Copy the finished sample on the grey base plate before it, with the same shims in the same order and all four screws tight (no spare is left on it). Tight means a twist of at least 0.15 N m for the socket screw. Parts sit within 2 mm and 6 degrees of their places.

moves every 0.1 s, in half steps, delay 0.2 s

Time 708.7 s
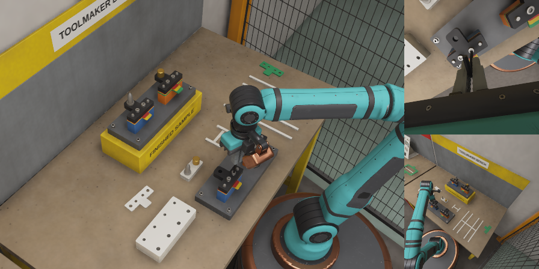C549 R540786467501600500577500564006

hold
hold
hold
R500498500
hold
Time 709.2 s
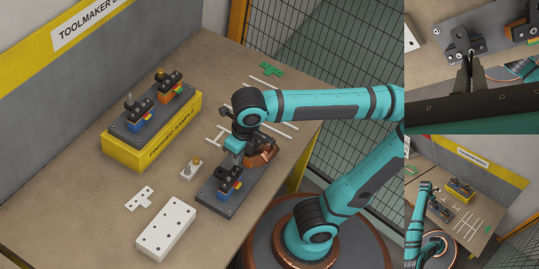C549 R540786466499600502563500577006

R500500500
hold
R502502499
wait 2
R503500500
hold
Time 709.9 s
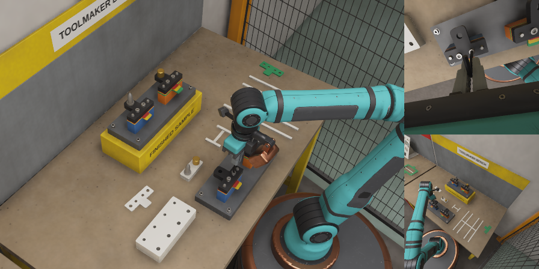C549 R540786466499600502563500577006

R502502499
R500502500
R500504500
R500498500
hold
hold
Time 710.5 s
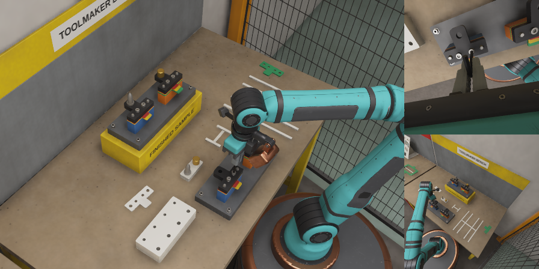C549 R540787466499600501563500577006

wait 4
R500500500501498502500
hold
R500502500
R500502500
hold
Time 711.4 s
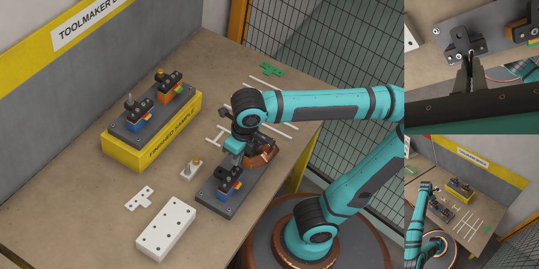C549 R540787466499600502563499578006

hold
R500500500
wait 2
R500500500
hold
R502500499
R502500499
hold
R502500499
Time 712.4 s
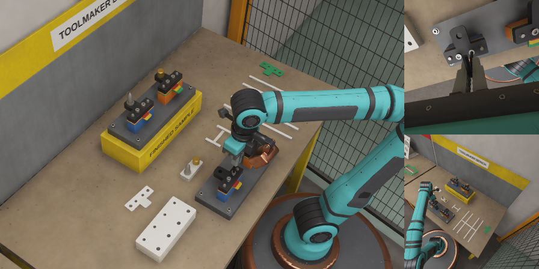C549 R540788466499600502563499578006

R502502499
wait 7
R500502500499500498500
hold
R500502500497500497500
hold
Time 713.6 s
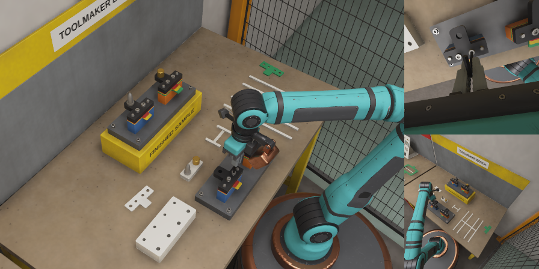C549 R540788466499600502563500578006

hold
R502502499499500498500
hold
hold
hold
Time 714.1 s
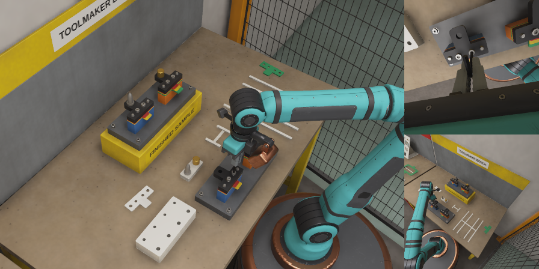C549 R540788467500600500563500578006

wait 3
R502502499499512498500
R502500499499540498500
R502500499499568498500
R501500499500586500500
R503500500499590502500
R503500499499592502500
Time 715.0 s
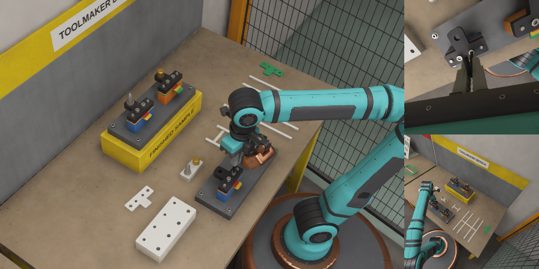C549 R540788467501600500577499564006

R503500499499590502500
R502500499500590500500
R502500498500590500500
R502500498500590500500
R502500498500590500500
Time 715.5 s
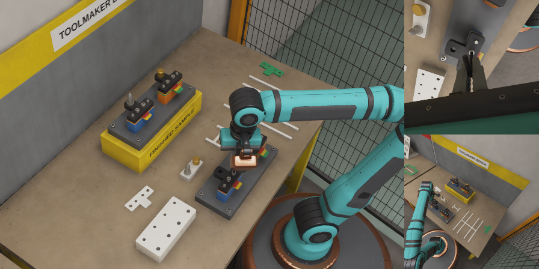C549 R540788467500600499600500499006

R502500499500590500500
R502500499500592500500
R502500499500592500500
R502500499500590500500
R501500498500590500500
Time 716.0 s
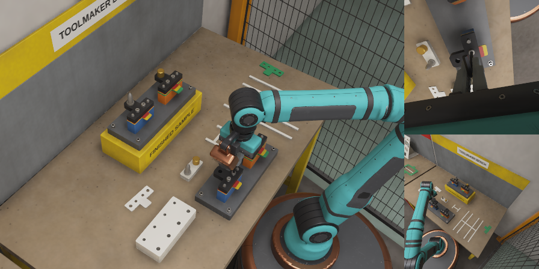C549 R540788467500600499576499435006

R500500500500590500500
R500500500500590500500
R500500500500590500500
R502500498502590502500
R502500498502590502500
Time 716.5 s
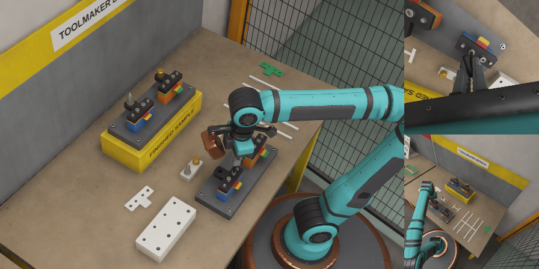C549 R540788467500600499516499401006

R502500498502590502500
R502500499500590500500
R502500499500590500500
R502500499500590500500
R500500500502590499500
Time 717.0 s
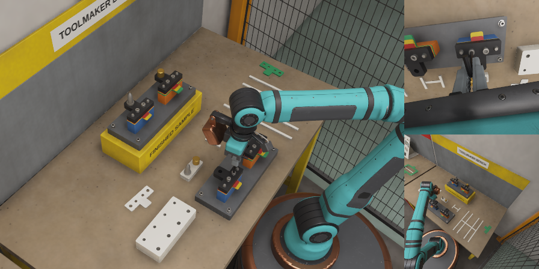C549 R540788467499600500449499414006

R500500500501590499500
R500500500501590498500
R502500501500590500500
R502500501500590500500
R502500500500592500500
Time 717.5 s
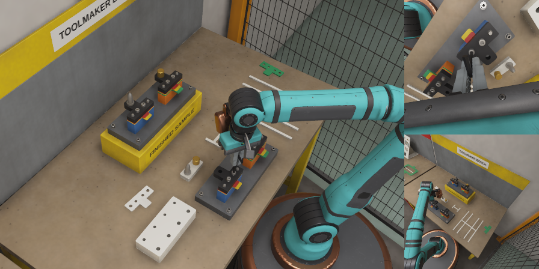C549 R540788467500600500406500467006

R502500500502592500500
R502500500502590500500
R500500500501590498500
R500500500499590498500
R501500502499590498500
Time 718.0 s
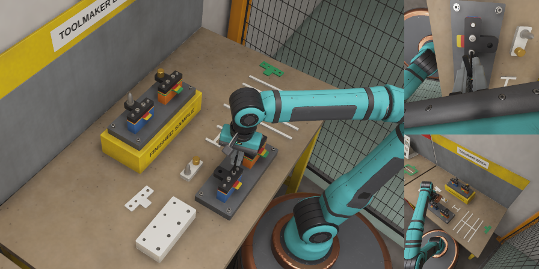C549 R540788467499600500407499536006

R503500500500590500500
R503500500500590500500
R501500498501574498500
R501500498501544498500
hold
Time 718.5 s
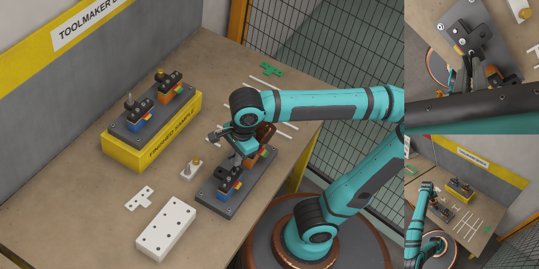C549 R540788467500600500452500588006

hold
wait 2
R502496501
R502494501
R502492501
R502490501
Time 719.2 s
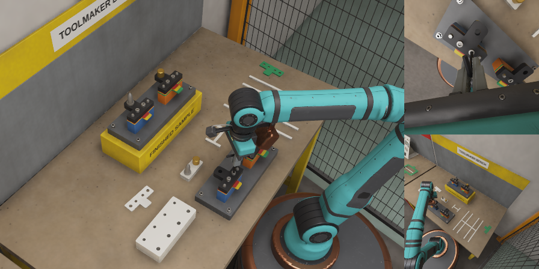C549 R540788467501600500470500595006

R502488501
R500488500502492501500
R501492498502456501500
R501496498500412500500
R503498499500382500500
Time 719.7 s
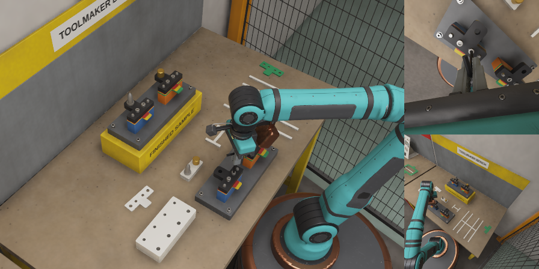C549 R540786467501600500468500595006

R503498499500372500500
R503498500501370501500
R502498499501370502500
R500498500500368500500
R502498500500368500500
